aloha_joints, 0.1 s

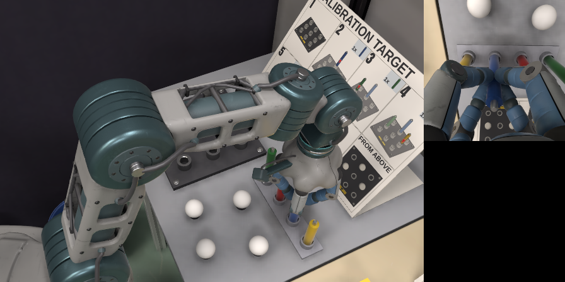R joints 93 -28 15 95 0 70 -48, 210 -515 113, 0 0 -100, 95 -31 0, 11, tips 0 -14 156, 14 0 157, 0 16 157, -16 0 157. Torso joints 532. Base. Camera -207 -368 823, 60 2 -80, 3 -100 -1
[1.624, -0.482, 0.258, 1.660, 0.005, 1.220, -0.834, 0.07, 0.000, -0.014, 0.156, 0.014, 0.000, 0.157, 0.000, 0.016, 0.157, -0.016, 0.000, 0.157, 0.532, 0.000, 0.000, 0.000]

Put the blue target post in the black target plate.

[1.622, -0.481, 0.256, 1.653, 0.008, 1.231, -0.837, 0.00, 0.000, 0.012, 0.138, -0.028, 0.000, 0.122, 0.000, -0.027, 0.122, 0.027, 0.000, 0.122, 0.532, 0.000, 0.000, 0.000]
